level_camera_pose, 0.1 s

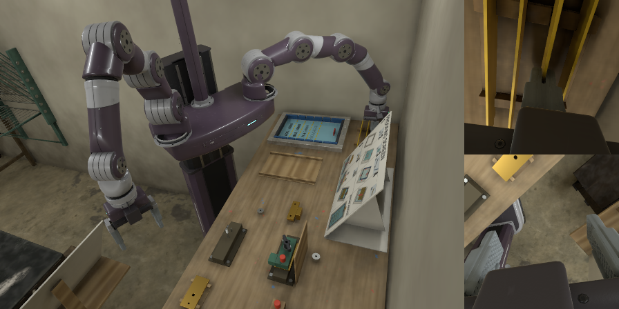R -333 607 540, 0 100 0, -82 0 -58, 94. L 511 861 1212, 0 100 0, 91 0 -41, 2. Base. Camera 904, -9 59 80, 99 15 0
R417652385500600500418500442094 L628715553500600500591500459002 B500500500

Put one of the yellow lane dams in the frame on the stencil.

L626708554500600500591500459000
